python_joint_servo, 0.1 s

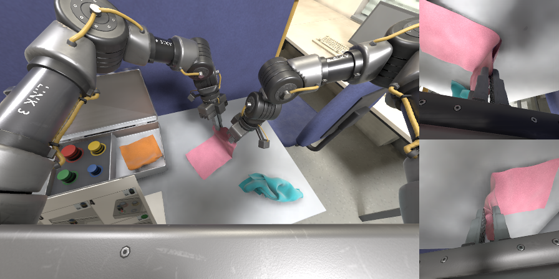R joints 97 24 -107 121 -61 -12 142, 461 -92 96, 15 24 -96, -68 73 8, 14. L joints 102 -4 -126 74 -42 39 48, 521 -38 94, -27 -25 -93, 76 -65 -5, 5. Torso joints 715. Base. Head 0 56. Camera 121 0 599, 56 0 -83, 0 -100 0
right.servo_j([1.696, 0.411, -1.874, 2.103, -1.066, -0.201, 2.477])
right.gripper.move(0.014)
left.servo_j([1.785, -0.066, -2.192, 1.294, -0.742, 0.676, 0.834])
left.gripper.move(0.005)
torso.move(0.715)
base.move(0.000, 0.000, 0.000)
head.move(-0.002, 0.981)

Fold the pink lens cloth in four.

right.servo_j([1.716, 0.317, -1.876, 2.139, -1.118, -0.236, 2.595])
right.gripper.move(0.007)
left.servo_j([1.818, 0.002, -2.200, 1.433, -0.694, 0.613, 0.842])
left.gripper.move(0.007)
torso.move(0.714)
